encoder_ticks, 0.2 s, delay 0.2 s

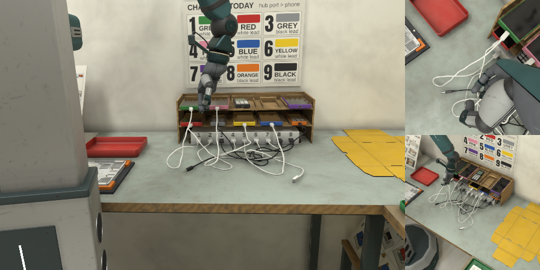R joints 73 55 98 41 -69, 157 -399 978, -66 21 -72, 75 10 -65, 8, tips 17 31 106, 18 64 108, 6 43 74. Torso joints 854. Base. Camera -742 -262 1178, 95 -14 -29, -15 -99 -3
2875,2675,3166,2511,1257,8,17,31,106,18,64,108,6,43,74,854,0,0,2048

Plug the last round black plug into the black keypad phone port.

2876,2724,3102,2612,1099,8,17,31,106,18,63,108,6,44,74,854,0,0,2048
